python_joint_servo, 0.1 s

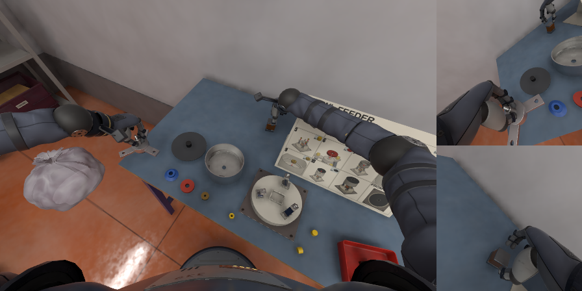R joints 61 32 -76 66 36 -57 62, 694 -247 77, 0 0 -100, 96 -27 0, 47, tips 15 16 124, 23 77 125, 6 77 126, -10 40 66, -21 39 59. L joints 93 70 -114 118 57 -39 40, 495 270 177, 0 0 -100, -92 39 0, 6, tips 15 -34 124, 24 -55 125, 6 -56 125, -10 -43 56, -22 -42 51. Torso joints 799. Base. Head 0 55. Camera 123 0 680, 57 0 -82, 0 -100 0
right.servo_j([1.063, 0.556, -1.325, 1.148, 0.623, -0.987, 1.075])
right.gripper.move(0.047)
right.move_thumb(0.015, 0.016, 0.124)
right.move_index(0.023, 0.077, 0.125)
right.move_middle(0.006, 0.077, 0.126)
right.move_ring(-0.010, 0.040, 0.066)
right.move_little(-0.021, 0.039, 0.059)
left.servo_j([1.618, 1.230, -1.985, 2.054, 0.987, -0.688, 0.695])
left.gripper.move(0.006)
left.move_thumb(0.015, -0.034, 0.124)
left.move_index(0.024, -0.055, 0.125)
left.move_middle(0.006, -0.056, 0.125)
left.move_ring(-0.010, -0.043, 0.056)
left.move_little(-0.022, -0.042, 0.051)
torso.move(0.799)
base.move(0.000, 0.000, 0.000)
head.move(-0.001, 0.959)

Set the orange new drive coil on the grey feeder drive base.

right.servo_j([1.040, 0.542, -1.327, 1.120, 0.602, -0.959, 1.085])
right.move_middle(0.006, 0.078, 0.126)
right.move_little(-0.021, 0.039, 0.060)
left.servo_j([1.620, 1.231, -1.984, 2.057, 0.989, -0.690, 0.695])
left.gripper.move(0.000)
left.move_thumb(0.018, -0.053, 0.117)
left.move_index(0.021, -0.042, 0.120)
left.move_middle(0.006, -0.048, 0.121)
left.move_little(-0.021, -0.041, 0.051)
base.move(0.000, 0.000, 0.001)
